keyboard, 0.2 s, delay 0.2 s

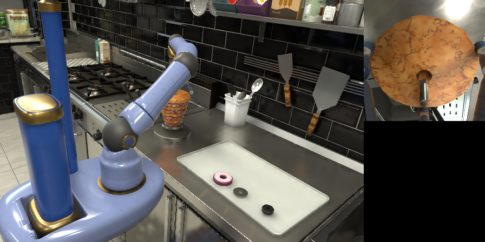R -13 464 1332, 0 100 0, -100 0 0, 142, tips 0 -89 143, 77 44 143, -77 44 143. Base. Camera 673, 2 41 91, 100 -6 0

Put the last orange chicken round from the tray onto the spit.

> a3 r28 s11 thumb 0 -11 -7 index 9 6 -7 middle -9 5 -7
